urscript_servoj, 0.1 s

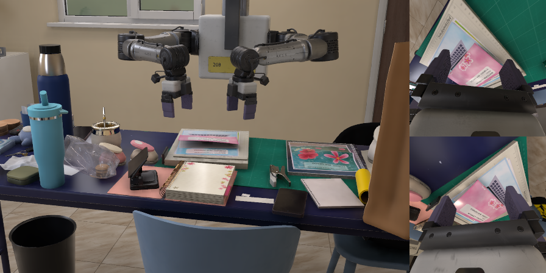R joints 92 22 -92 72 96 -89 -19, 625 -108 885, -4 5 -100, -93 35 6, 94. L joints 96 24 -98 81 99 -84 5, 593 96 883, -3 -5 -100, 79 62 -5, 94. Torso joints 189. Camera 1995 238 1244, -94 -17 -31, -19 98 1
servoj([1.6065, 0.3828, -1.6025, 1.2548, 1.6726, -1.5563, -0.3398]) # right
rq_move(1) # right
servoj([1.6737, 0.4190, -1.7120, 1.4202, 1.7274, -1.4624, 0.0794]) # left
rq_move(1) # left
set_torso([0.189])

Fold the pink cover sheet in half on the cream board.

servoj([1.6041, 0.3144, -1.6472, 1.1777, 1.6327, -1.5195, -0.6208]) # right
servoj([1.6507, 0.3528, -1.7234, 1.3256, 1.6809, -1.4637, -0.1980]) # left
set_torso([0.185])
